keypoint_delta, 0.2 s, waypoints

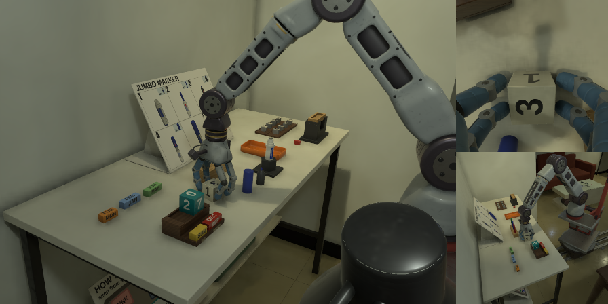R -15 508 989, 0 100 0, -72 0 69, 54, tips 18 -35 146, 18 35 146, -18 35 147, -18 -35 147. Base. Camera 536, 2 37 93, 100 -5 0

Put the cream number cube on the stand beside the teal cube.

R500500500494500506506500494t500504500i500495500m500495500r500505500 B500500500
